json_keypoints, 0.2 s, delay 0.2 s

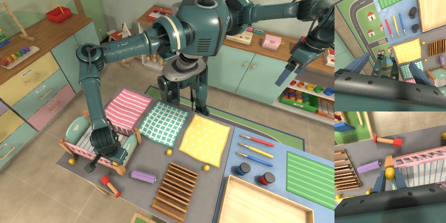R 310 -625 148, -1 -1 -100, -81 -59 2, 24. L 478 45 429, 0 0 -100, 0 -100 0, 110. Base. Camera 620 -605 846, -48 35 -81, 55 84 4
{"right": {"points": [311.4, -623.6, 268.4, 327.8, -611.5, 148.0, 292.0, -637.9, 148.7]}, "left": {"points": [478.4, 44.5, 549.3, 478.4, -20.5, 429.3, 478.4, 109.5, 429.3]}, "base": [0.0, 0.0, 0.000]}

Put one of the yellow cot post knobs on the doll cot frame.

{"right": {"points": [311.0, -623.7, 273.8, 317.7, -618.7, 153.6, 301.3, -630.8, 153.9]}, "left": {"points": [478.3, 44.7, 549.1, 478.3, -20.3, 429.1, 478.3, 109.7, 429.1]}, "base": [0.1, -0.1, 0.000]}
